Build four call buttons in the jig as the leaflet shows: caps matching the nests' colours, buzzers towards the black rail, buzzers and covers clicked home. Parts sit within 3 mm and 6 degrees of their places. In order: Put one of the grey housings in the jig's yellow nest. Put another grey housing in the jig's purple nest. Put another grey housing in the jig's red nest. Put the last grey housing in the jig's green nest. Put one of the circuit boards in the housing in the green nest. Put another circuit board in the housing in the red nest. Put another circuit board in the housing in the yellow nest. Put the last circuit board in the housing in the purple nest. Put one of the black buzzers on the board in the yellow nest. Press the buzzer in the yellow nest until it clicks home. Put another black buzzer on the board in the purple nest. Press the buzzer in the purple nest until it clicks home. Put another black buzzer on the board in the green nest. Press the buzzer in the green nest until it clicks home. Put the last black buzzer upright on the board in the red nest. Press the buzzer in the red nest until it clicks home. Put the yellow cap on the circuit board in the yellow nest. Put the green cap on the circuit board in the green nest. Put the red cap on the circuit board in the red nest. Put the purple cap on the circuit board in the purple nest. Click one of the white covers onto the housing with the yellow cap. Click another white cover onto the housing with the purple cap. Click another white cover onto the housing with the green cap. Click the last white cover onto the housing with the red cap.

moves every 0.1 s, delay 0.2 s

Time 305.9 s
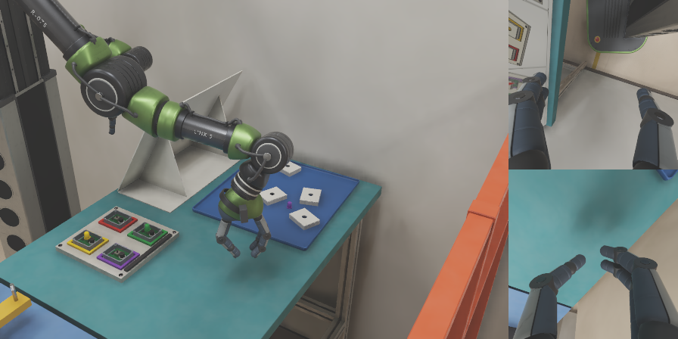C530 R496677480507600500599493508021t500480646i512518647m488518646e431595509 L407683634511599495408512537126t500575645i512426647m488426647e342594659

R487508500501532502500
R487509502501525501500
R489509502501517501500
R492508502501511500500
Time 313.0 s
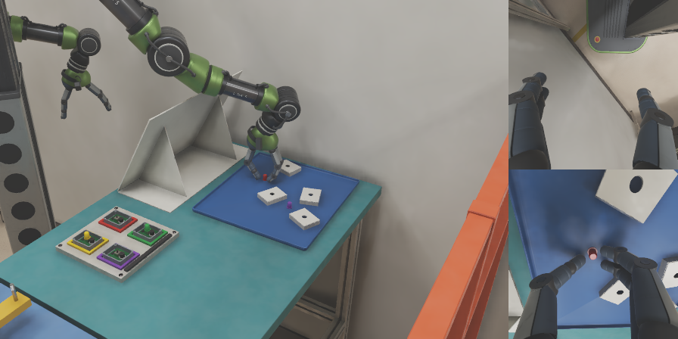C530 R510698593506600494595493471021t500480646i512518647m488518646e448601578 L362683674512599503403512477126t500575645i512426647m488426647e294594657

Rt500505500i500495500m500494500
Rt500502499i500499499m500498499
Rt500505498i500496499m500495499
Rt500506497i500496498m500496498
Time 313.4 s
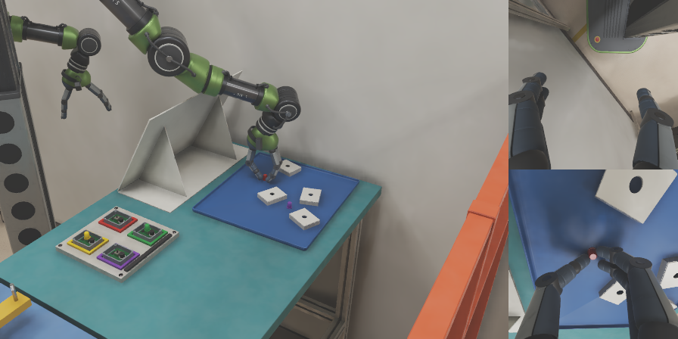C530 R510698593506600494595493471008t500487646i512513647m488512647e448601578 L362683674512599503403512477126t500575645i512426647m488426647e294594657

Rt500505498
Ri500495499
Rt500503499
R499498500
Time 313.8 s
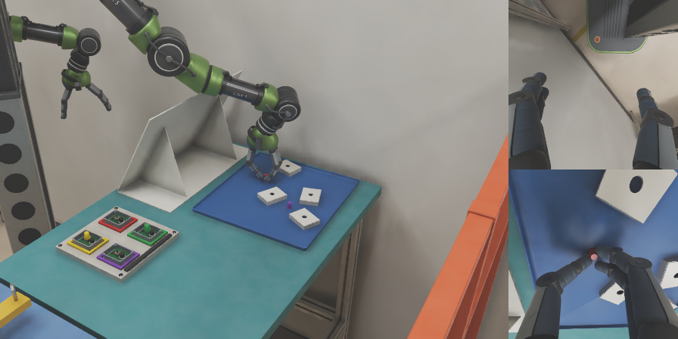C530 R510698593506600494595493471004t500490644i512513646m488508645e448601578 L362683674512599503403512477126t500575645i512426647m488426647e294594657

R499496500i500495498
R499491500
R499483501
R500473508
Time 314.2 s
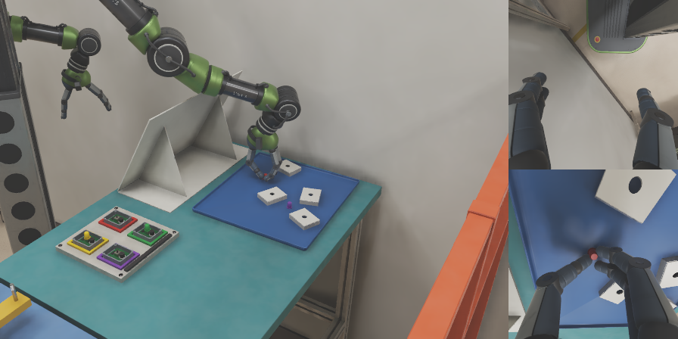C530 R510698593506600494595493471003t500490644i512512647m488508645e448601578 L362683674512599503403512477126t500575645i512426647m488426647e294594657

R502463519
R505457532500501497500
R507455545501503493500
R507455553503504490500
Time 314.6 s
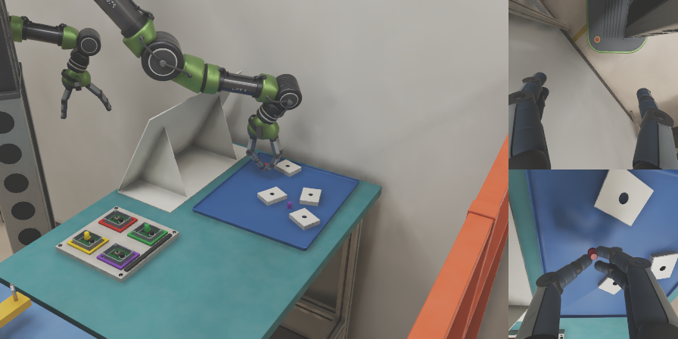C530 R510689597506600494595492471003t500490644i512512647m488508645e444604578 L362683674512599503403512477126t500575645i512426647m488426647e294594657

R505454555505505488500
R497457536506506486500
R486463504507507483500
R474473470507509483500
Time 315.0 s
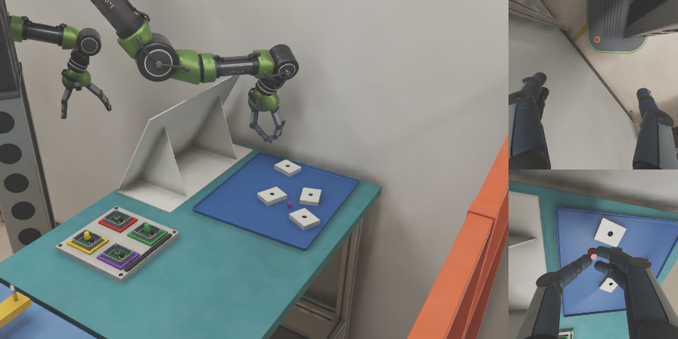C530 R513674614517598497592483466003t500490644i512512647m488508645e439606583 L362683674512599503403512477126t500575645i512426647m488426647e294594657

R467481447506509485500
R464488437504511489500
R463494435503514493500
R463498437503519498500
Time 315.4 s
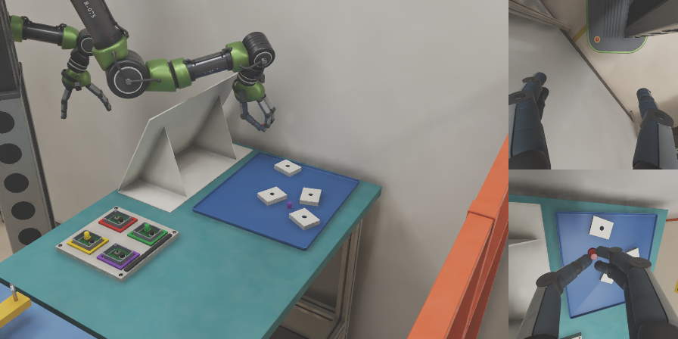C530 R506665606535594501584469456003t500490644i512512647m488508645e421615576 L362683674512599503403512477126t500575645i512426647m488426647e294594657

R463499440503522501500t500502500i500494498
R464500443503524503500
R463501445503526504500
R462502447503527505500
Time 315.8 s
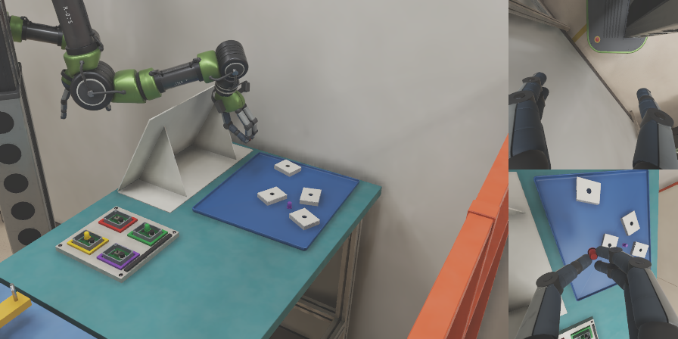C530 R494664585537593497572469438004t500489645i512512646m488508645e403619569 L362683674512599503403512477126t500575645i512426647m488426647e294594657

R461503449503528506500
R460503452503528507500
R459504454503529507500
R457505457504530508500
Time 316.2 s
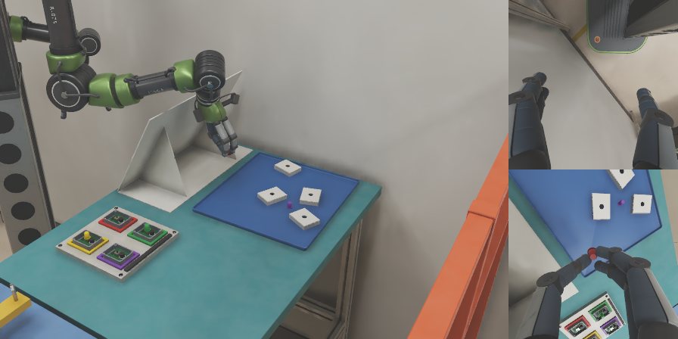C530 R481664568530595491552476418004t500489645i512511646m488508645e390620568 L362683674512599503403512477126t500575645i512426647m488426647e294594657

R456506459504530508500
R454507463504530509500
R453508465504530509500
R452509469504531510500
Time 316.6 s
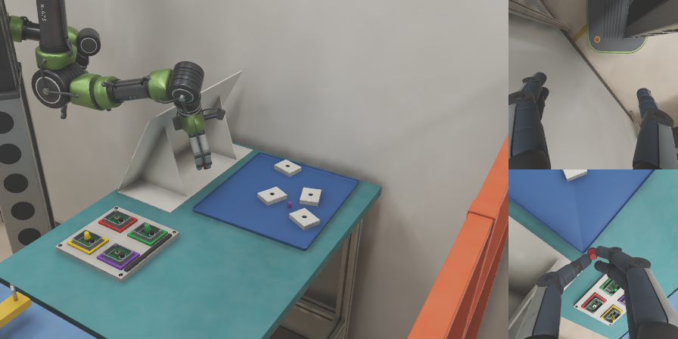C530 R466666553518598488523484404004t500489645i512511646m488508645e381619572 L362683674512599503403512477126t500575645i512426647m488426647e294594657

R450510472504531510500
R449512476504531510500
R447513479504531509500
R447515484504532507500
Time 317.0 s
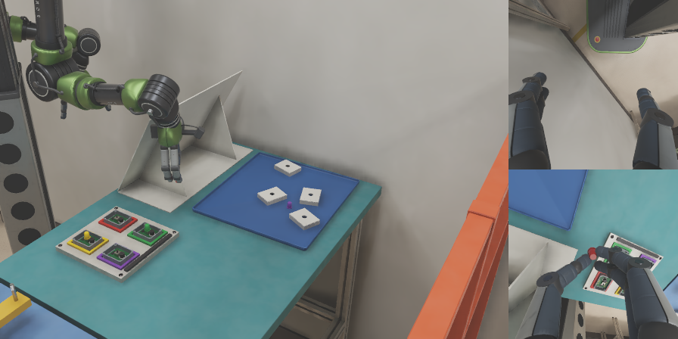C530 R450669543503599490490490401004t500489645i512511646m488508645e376618579 L362683674512599503403512477126t500575645i512426647m488426647e294594657

R447517489502532504500
R449519494501531502500
R452521499499527501500
R457522502499522500500
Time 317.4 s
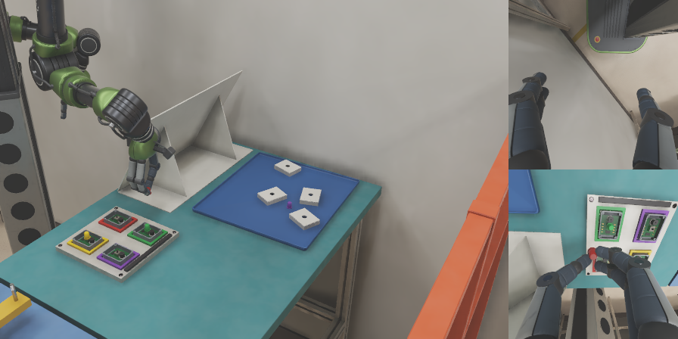C530 R432674538494600496455493411004t500489645i512511646m488508645e373616589 L362683674512599503403512477126t500575645i512426647m488426647e294594657

R463524504499516501500
R470525504499510501500
R478525503
R485522502499502500500
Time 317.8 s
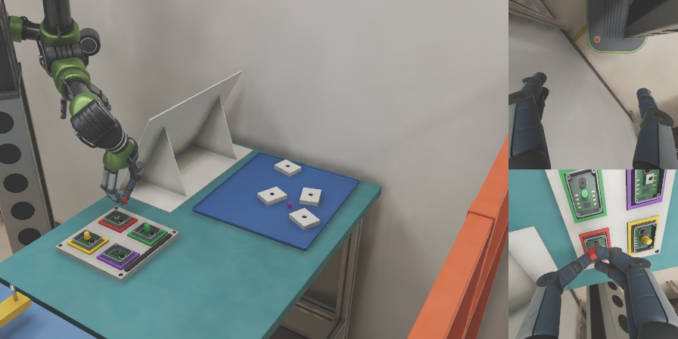C530 R418682539492600497435493425004t500489645i512511646m488508645e375611603 L362683674512599503403512477126t500575645i512426647m488426647e294594657

R492518501
R496512501
R499506500
hold
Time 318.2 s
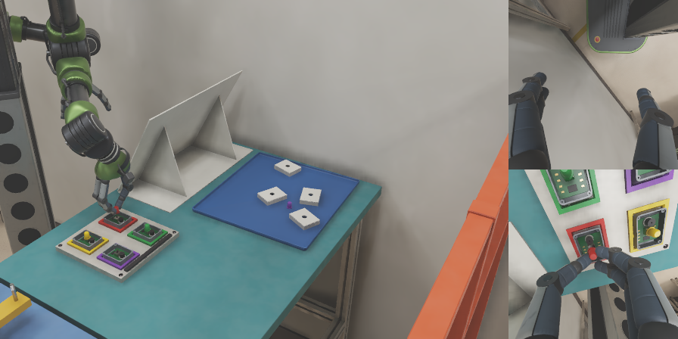C530 R413689540492600497432492427004t500489645i512511646m488508645e379610607 L362683674512599503403512477126t500575645i512426647m488426647e294594657

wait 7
R501501500
hold
hold
R501500500
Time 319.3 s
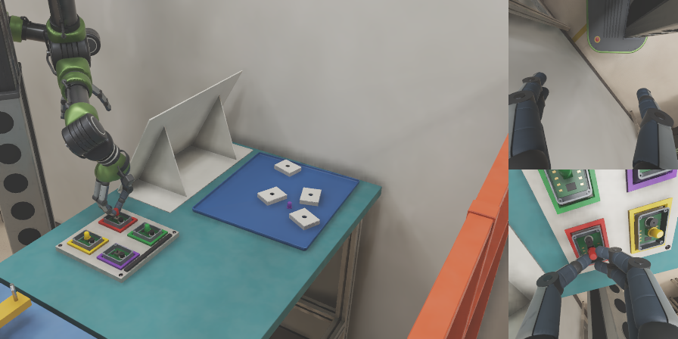C530 R413690540492600497432492427004t500489645i512511646m488508645e379610607 L362683674512599503403512477126t500575645i512426647m488426647e294594657

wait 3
R500501501
R499503501500499501500
R499504501
R499505500
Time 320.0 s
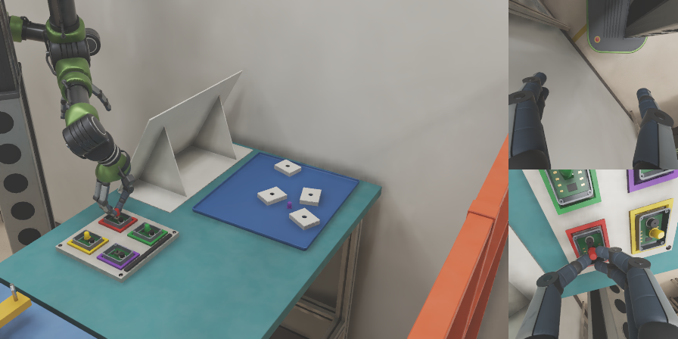C530 R413690540492600497432492427004t500489645i512511646m488508645e379610607 L362683674512599503403512477126t500575645i512426647m488426647e294594657

R500505500
R500505500
R500504500
hold
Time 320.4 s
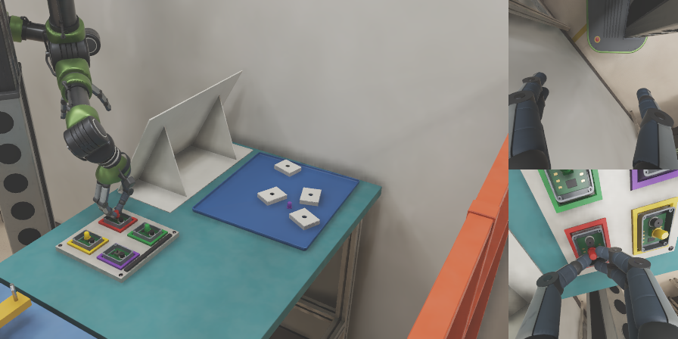C530 R413692540491600497433492426004t500489645i512511646m488508645e379611607 L362683674512599503403512477126t500575645i512426647m488426647e294594657

hold
hold
Ri500496498
Rt500501500i500499500
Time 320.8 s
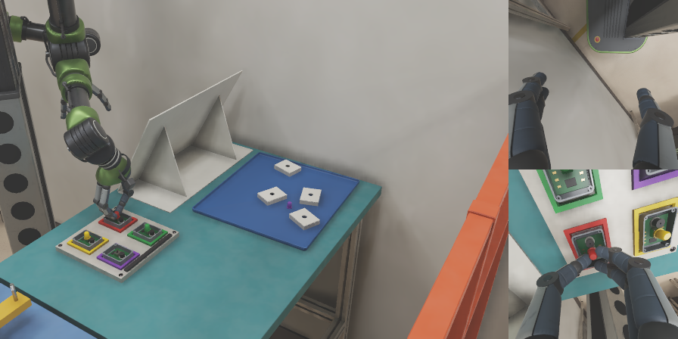C530 R413692540491600496433492426004t500489645i512511646m488508645e379611607 L362683674512599503403512477126t500575645i512426647m488426647e294594657

R501499500t500499500i500501500m500501500
Rt500498500i500502500m500503500
Rt500496500i500503500m500504500
R500500500t500495500i500504500m500505500
Rt500494500i500505500m500506501
Rm500506501
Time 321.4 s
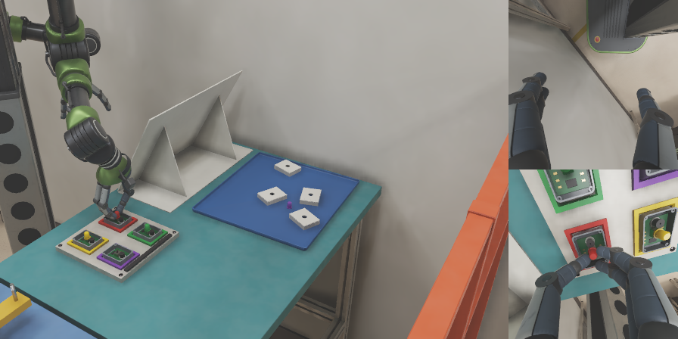C530 R413692540491600497433492426008t500487646i512514647m488510645e379611607 L362683674512599503403512477126t500575645i512426647m488426647e294594657

Rt500497500m500505501
Rm500503501
hold
R500498500
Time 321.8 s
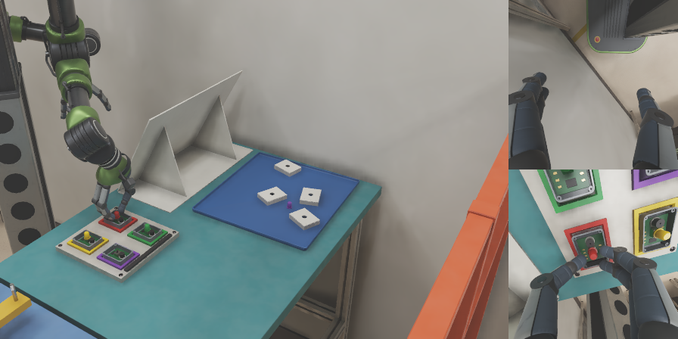C530 R413692540491600497433492426019t500481646i512518647m488517646e379611607 L362683674512599503403512477126t500575645i512426647m488426647e294594657

R501496499t500499500
R502488498
R507481495
R523479486500497500500
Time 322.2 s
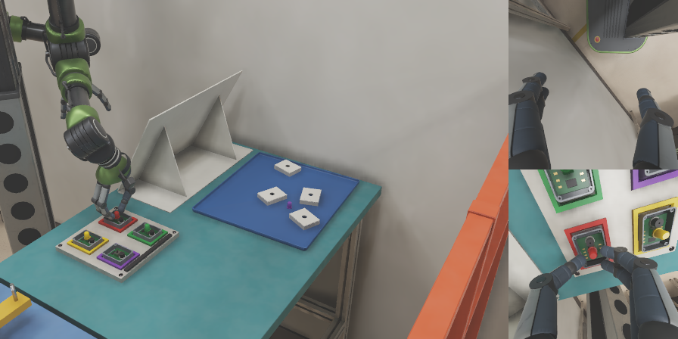C530 R413691540491600497433492426021t500480646i512518647m488518646e379611607 L362683674512599503403512477126t500575645i512426647m488426647e294594657

R541481476500494500500
R558485466500492500500
R567489461500491499500
R572492459500491499500
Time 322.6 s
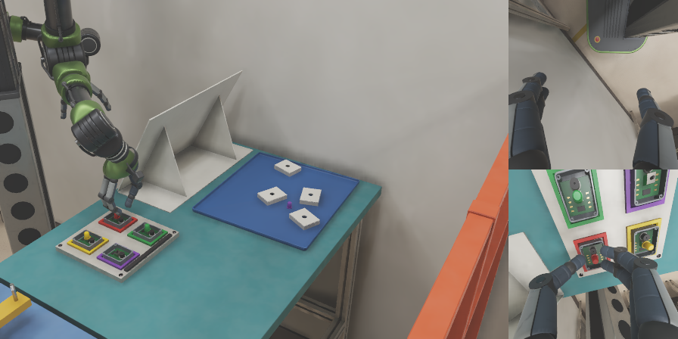C530 R421685535491600496436491424021t500480646i512518647m488518646e377612602 L362683674512599503403512477126t500575645i512426647m488426647e294594657

R574493459501490499500
R575494461501489500500
R576495464500489500500
R577496468500489499500
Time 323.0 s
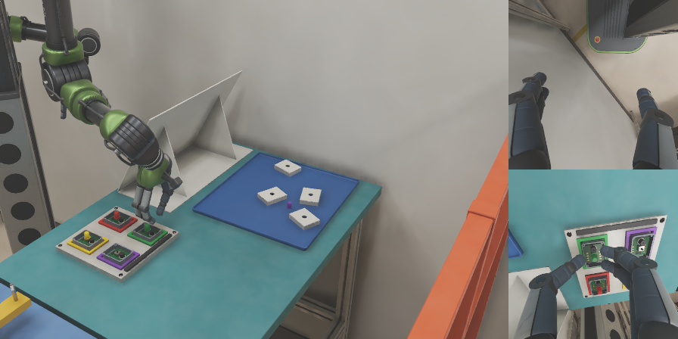C530 R447682519492600495446492416021t500480646i512518647m488518646e388620574 L362683674512599503403512477126t500575645i512426647m488426647e294594657

R578497472500488499500
R580498480500487499500
R581499489500486499500
R580501503500486499500
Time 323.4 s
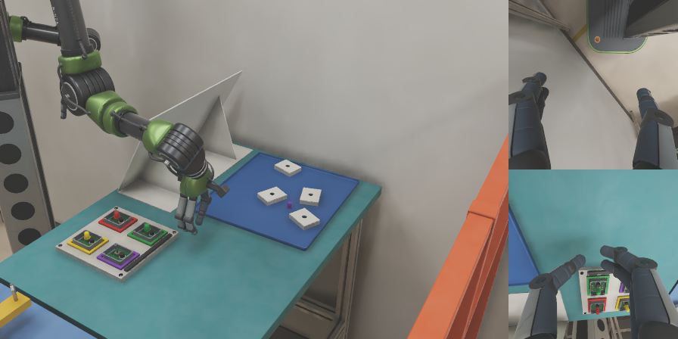C530 R470682510492600495456492410021t500480646i512518647m488518646e401619559 L362683674512599503403512477126t500575645i512426647m488426647e294594657

R577502517500486499500
R570504535500487499500
R563505549500488499500
R553507562500489499500
